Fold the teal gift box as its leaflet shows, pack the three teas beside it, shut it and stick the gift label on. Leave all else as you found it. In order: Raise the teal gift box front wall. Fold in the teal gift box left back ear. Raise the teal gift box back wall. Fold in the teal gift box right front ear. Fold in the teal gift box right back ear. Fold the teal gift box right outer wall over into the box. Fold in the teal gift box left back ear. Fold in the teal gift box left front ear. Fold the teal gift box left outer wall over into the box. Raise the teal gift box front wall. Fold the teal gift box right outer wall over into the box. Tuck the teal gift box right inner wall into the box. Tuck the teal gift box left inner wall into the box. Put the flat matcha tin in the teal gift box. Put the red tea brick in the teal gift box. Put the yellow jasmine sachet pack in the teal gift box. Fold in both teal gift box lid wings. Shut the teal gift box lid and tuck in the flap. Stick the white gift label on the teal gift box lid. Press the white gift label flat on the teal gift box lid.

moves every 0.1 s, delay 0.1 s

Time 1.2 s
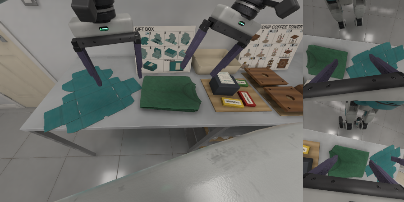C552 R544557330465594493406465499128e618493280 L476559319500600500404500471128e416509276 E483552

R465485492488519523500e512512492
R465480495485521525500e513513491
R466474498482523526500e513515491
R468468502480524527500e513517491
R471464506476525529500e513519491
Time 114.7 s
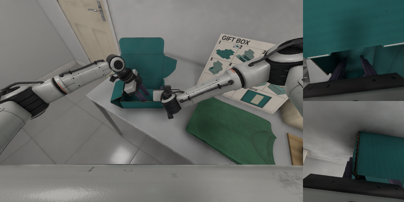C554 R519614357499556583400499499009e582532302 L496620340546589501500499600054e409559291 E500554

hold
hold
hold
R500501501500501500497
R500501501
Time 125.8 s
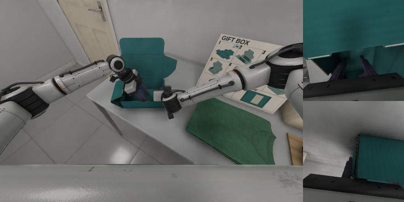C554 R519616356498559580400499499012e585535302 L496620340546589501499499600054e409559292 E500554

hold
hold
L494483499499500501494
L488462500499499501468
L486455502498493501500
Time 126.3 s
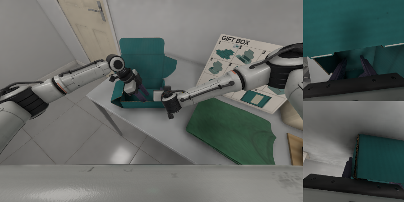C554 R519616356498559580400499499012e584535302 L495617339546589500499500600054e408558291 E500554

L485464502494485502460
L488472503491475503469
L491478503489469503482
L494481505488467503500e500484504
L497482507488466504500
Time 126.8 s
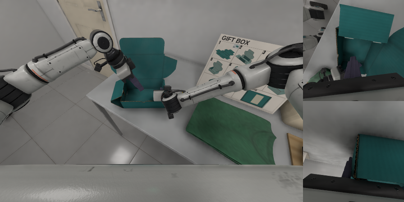C554 R519616356498559580400499499012e585535302 L489598340541591506464510593000e403549292 E500554

L504484507488465504500
L512486508488466504500
L517491508488466504500
L520495508489466503500
L521497508489466503500
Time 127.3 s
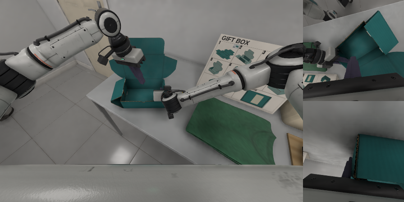C554 R519616356498559580400499499012e584535302 L493589343530595508415522548000e412541298 E500554

L523498507489468503500e532487511
L532503508493479502500e537490510
L541511510497491501500
L543522508
L538528506
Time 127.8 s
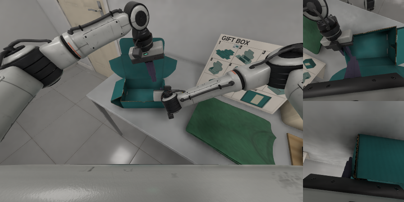C554 R519616356498559580400499499012e585535302 L509589347522597505402522501000e433537304 E500554

L523520504
L508508502
hold
hold
hold
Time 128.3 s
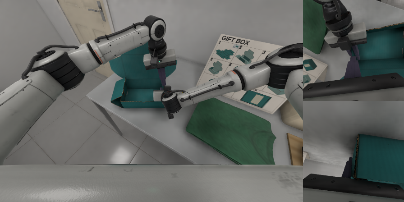C554 R519616356498559580400499499012e585535302 L520597348522597505402522501000e443540304 E500554

hold
hold
L500502502
L500503503
hold
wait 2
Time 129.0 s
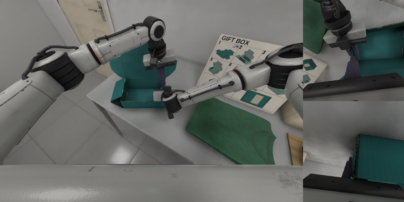C554 R519616356498559580400499499012e585535302 L520597349522597505402522502000e443541304 E500554

L500507501
L500514500
L500515500
L500513500
R503506505 L500513501
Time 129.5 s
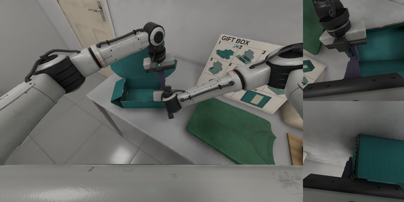C554 R519616356498559580400499499012e585535302 L520601349522597506403522502000e442543304 E500554

R503504505 L499517501
R503501504 L499521501
R502498503 L499524501
hold
R502500502503501500500 L498525501500499503500
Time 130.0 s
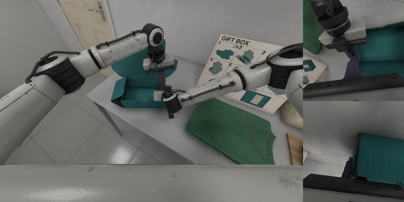C554 R520615357498558581400499498013e585535302 L521601349525597506403525502000e442544304 E500554

hold
hold
hold
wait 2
R501503502501501499509
hold
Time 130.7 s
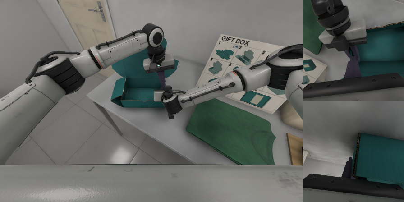C554 R520615357498557582400499499013e585535302 L521601349525597506403525502000e442544304 E500554

hold
hold
hold
hold
R499502502
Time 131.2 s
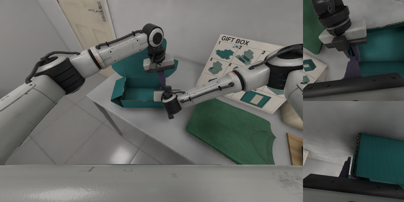C554 R520615357499557582400499499022e585535302 L521601349525597506403525502000e442544304 E500554

R497501502
R496500502
hold
hold
hold
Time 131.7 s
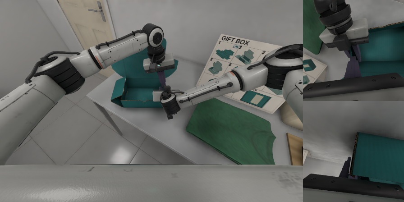C554 R519614357499556583400500500022e584535302 L521601349525597506403525502000e442544304 E500554

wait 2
R501503503
R501504504e500499500
Re499497501
Le501507499
R500503502
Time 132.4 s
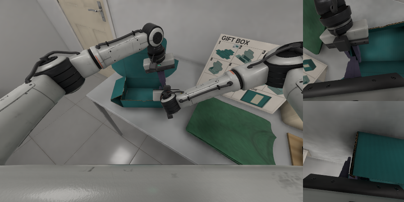C554 R519613358499556583400499499022e583534303 L521600349525597506403525502000e442543304 E500554

hold
hold
R500503501 L497518501
L497512502
L498506501
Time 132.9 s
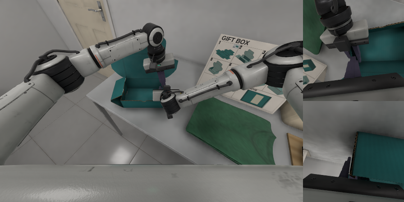C554 R519614357499556583400499500022e583534302 L521601349524597506403524501000e442543304 E500554

L499500501
L500494501
L500490501
L500492501
hold
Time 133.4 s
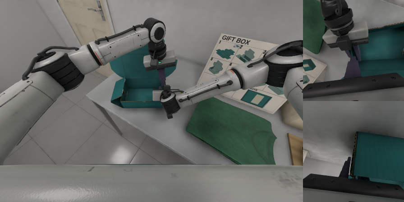C554 R519614357499557582400499499022e583534302 L520598348522597506402522501000e442541303 E500554

hold
hold
hold
R501502501501500500500
L500501499
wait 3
R501501501
R501500501501500500486
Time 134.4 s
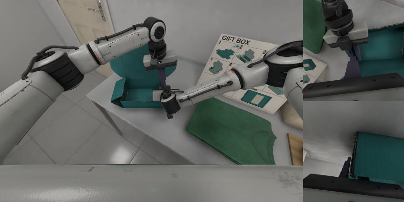C554 R519614357499557582400499499022e583534302 L520598348522597506402522501000e442541303 E500554

hold
hold
R501501500
hold
hold
R501501500501500500497 L500501500
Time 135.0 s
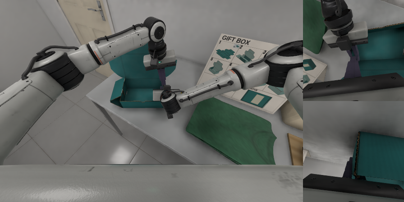C554 R519614357499557582400499499009e583534302 L520598348522597506402522501000e442541303 E500554

L500505499
L499510499
L500514499
R500501501 L501514500
L500513499
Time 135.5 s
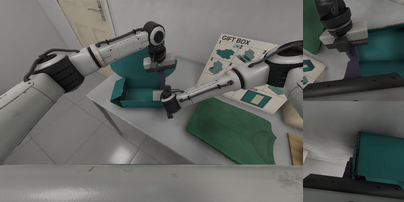C554 R519614357499557582400499500008e583534302 L520600348522597506403522501000e442542303 E500554

hold
hold
R499500501501499500513
hold
hold
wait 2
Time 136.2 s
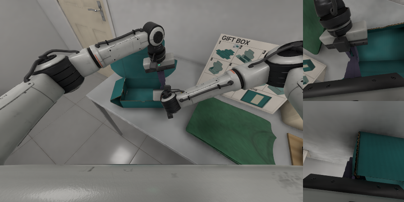C554 R519614357499557582400499499014e583534302 L520601348523597506403523501000e441543304 E500554

R501501501
L499514499
L499517500
L499520500
L498523499
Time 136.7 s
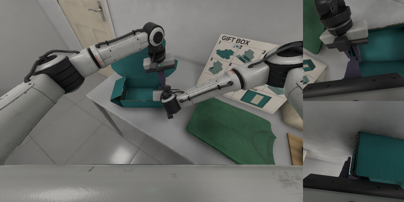C554 R519614357498556583400499499022e583534302 L520601349524597506403524501000e442543304 E500554

L497525499
L497525499
hold
R501502502
hold
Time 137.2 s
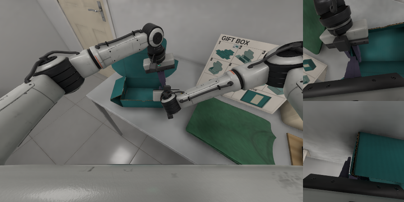C554 R519614357498556583400499499022e583534302 L521601349525597507403525501000e441544304 E500554

hold
hold
hold
hold
hold
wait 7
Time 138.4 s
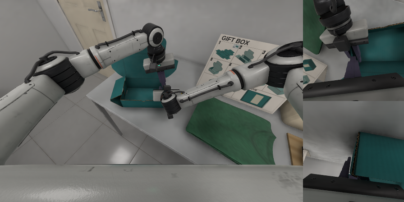C554 R519614357498556583400499499022e583534302 L521601349525597507403525501000e441544304 E500554

hold
R500502486
R500503473
R500509480
R501512496
R501510507
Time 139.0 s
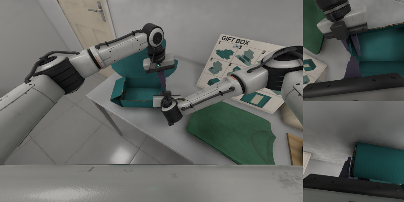C554 R519615350498556583400499499022e584537302 L521601349525597507403525501000e441544304 E500554

R502509513e497499501
R502507515
R502503514
R503502510
R503502508
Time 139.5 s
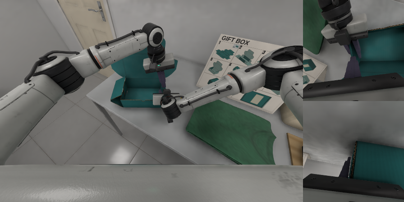C554 R519617354498556583400499499022e583536303 L521601349525597507403525501000e441544304 E500554

hold
hold
hold
R503501498
R503499492
R502495493
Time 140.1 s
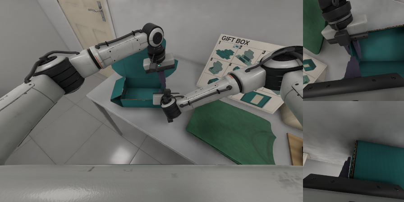C554 R519616353498556583400499499022e583537302 L521601349525597507403525501000e441544304 E500554

R502492498
R501493502
hold
hold
hold
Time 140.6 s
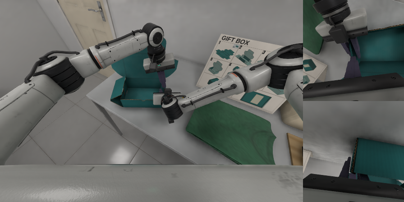C554 R519613351499556583400499499021e584535302 L521601349525597506403525502000e441544304 E500554

L497517500
L498509500
L499500500
L499491500
L500490501
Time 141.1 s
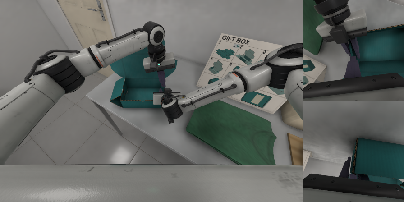C554 R519613351498556583400499499022e584535301 L520600348523597505403523501000e442543303 E500554

R500501501
R500502507e497497501 L500500500
R500502512500500500490
R500502514
R501503512
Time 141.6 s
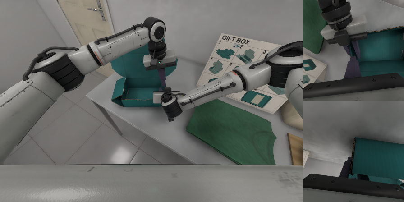C554 R519613354498556583400499499022e584534301 L520598348522597506402522501000e442541303 E500554

R501503507
hold
hold
R500501500500500500494
R500501500500500500494
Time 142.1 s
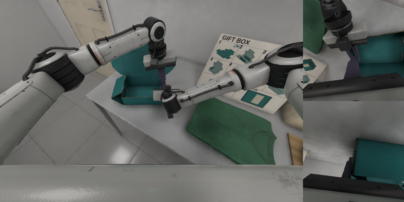C554 R519614357498556583400499499012e584534301 L520598348522597506402522501000e442541303 E500554

hold
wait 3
R499500498
hold
hold
hold
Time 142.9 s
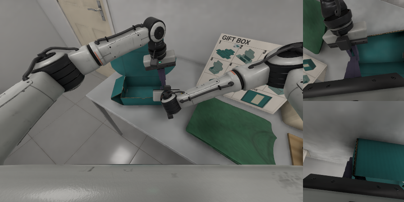C554 R519614357499556583400499499009e584534301 L520598348522597506402522501000e442541303 E500554

R500506500
R500511500
R501513500
hold
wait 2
R501516500
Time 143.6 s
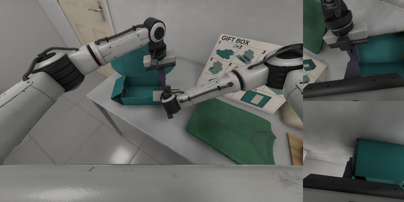C554 R519614357498556583400499499009e584535302 L520598348522597506402522501000e442542304 E500554

R500519501
hold
hold
R501517500
hold
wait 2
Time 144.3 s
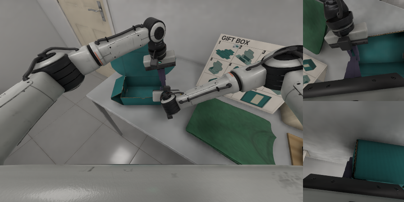C554 R519615358499555583400499499009e583536302 L520598348522597506402522501000e442542304 E500554

hold
L484486502e485490501
L469473502500502500500e471486500
L467478502504514498500e465491498
L474491501508527497500
L478498501510532497500
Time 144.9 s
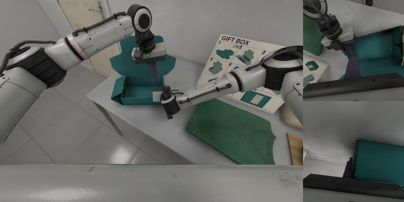C554 R519615358499555583400499499009e583536302 L508589348525597508404523517000e432538304 E500554

L479501501510534497500
L478504500510534497500
L477505500511534497514
L477506499511534497507
L478507498511535497524
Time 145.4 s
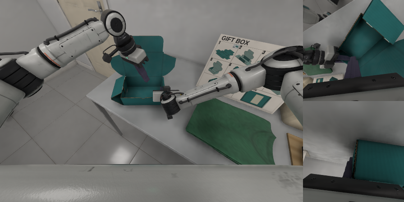C554 R519615358499555583400499499009e583536302 L495590347536593509436518575000e415542299 E500554

L481510498511535496500
L485514498510533496538e485508491
L495522497509529498500
L506530496508524498516
L513541497505514499500
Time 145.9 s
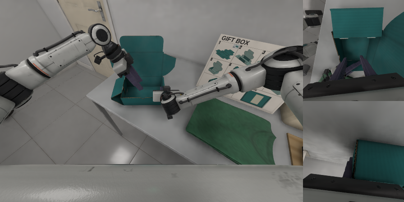C554 R519615358499555583400499499009e583536302 L488598345545589502492502600054e405548293 E500554

L515548500
L516542501
L515531501
L509523501
L503519501
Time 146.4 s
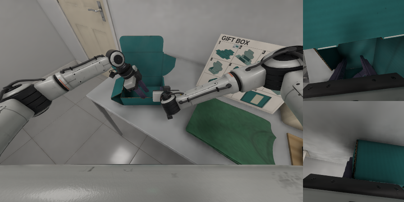C554 R519615358499555583400499499009e583536302 L496618344545589501500499600054e411558293 E500554

L500512503
hold
hold
R500509500e496500501
R500503500499500500515
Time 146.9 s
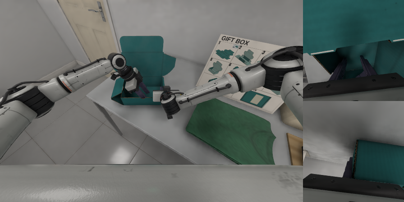C554 R519615358499555583400499499009e583537302 L496620344546589501500500600054e412560293 E500554

R500502500
hold
hold
hold
hold
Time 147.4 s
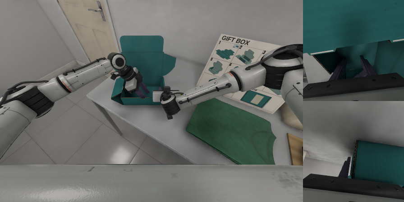C554 R519615357499556583400499499024e583536302 L496620344546589500500500600054e412560293 E500554

R500500502
R500498506
R500496509
R501498512
R501500514
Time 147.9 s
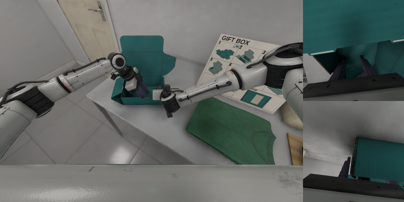C554 R518614359498556583400499499024e583535302 L496620344546589501500499600054e412560293 E500554

R501501509
hold
L499509500
hold
R501502502
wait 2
R500502504
R500502506500500500489
hold
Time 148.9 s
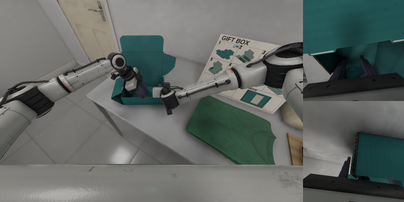C554 R518614362498556583400499499024e583535302 L496620344546589501500499600054e412560293 E500554

hold
hold
hold
hold
R500502501500500500493
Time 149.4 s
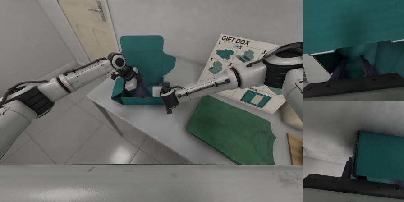C554 R519614363498556583400499499013e583535302 L496620344546589501500499600054e412560293 E500554

R500502501500500500493
R499503501
R499508501
R499513502
R499514502e495507501
Re495507501
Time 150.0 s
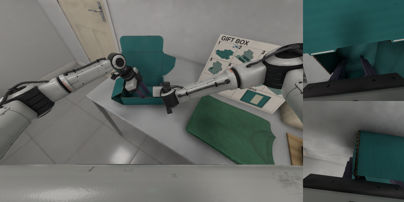C554 R519614364499556583400499499008e583535303 L496620345546589501500499600054e412560293 E500554

hold
R499515501
R499517501
R499520501
hold
R499520501
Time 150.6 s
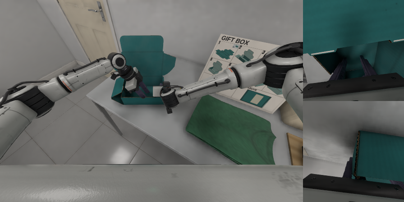C554 R519614364499556583400499499009e583535303 L496620345546589501500499600053e412560293 E500554

hold
hold
hold
R499511501500500500504
R499503501e497497501
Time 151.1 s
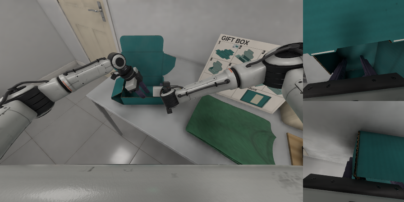C554 R519614364499556583400499499009e583535303 L496620345546589501500499600053e412560293 E500554

R499501502e497497501 Le499499500
hold
R499501502500500500504
R500502501500501500497
hold
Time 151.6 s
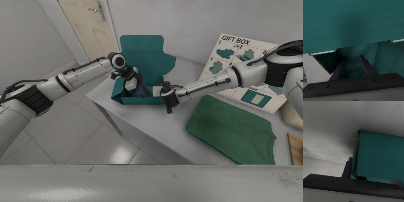C554 R519614363498556583400499499013e583534302 L496619344546589501500499600054e412559293 E500554

hold
R500501501500500500507
R500501501500500500497
hold
hold
hold
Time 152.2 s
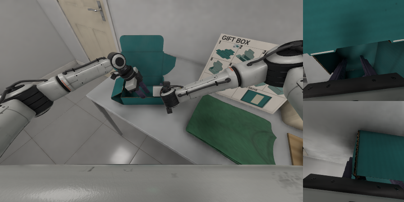C554 R519614363499556583400499499010e583534302 L496620344546589501500499600054e412559293 E500554

hold
R500501502
hold
hold
hold
R500501502501500500504
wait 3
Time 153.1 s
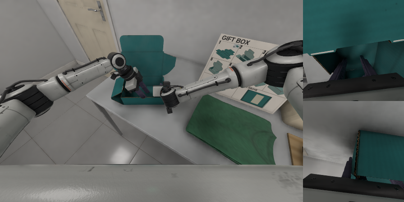C554 R519614364498556583400499499013e583534302 L496620344546589501500499600054e412559293 E500554

R500502501500500500497
hold
hold
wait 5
R500505501
R500508501
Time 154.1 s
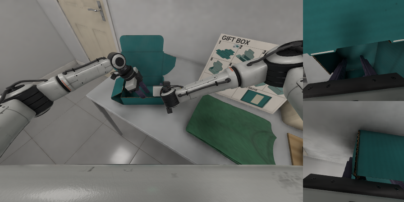C554 R519614364498556583400499499010e583534302 L496620344546589501500499600054e412559293 E500554

R500511501
R500513501
hold
R500511502
hold
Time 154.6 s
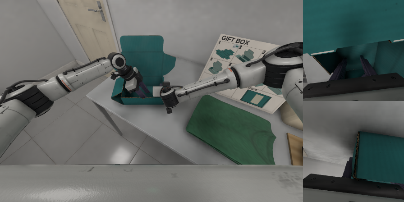C554 R519615364499557582400499499010e583535302 L496620344546589501500499600054e412559293 E500554

hold
hold
R500511502
R501512502
R502512502
R502513502
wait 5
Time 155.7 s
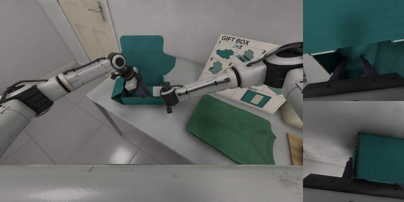C554 R519616364498559581400498499010e583535302 L496620344546589501500499600054e412559293 E500554

R501504502
R500498502
R500497502
hold
R500500502
Re496499501
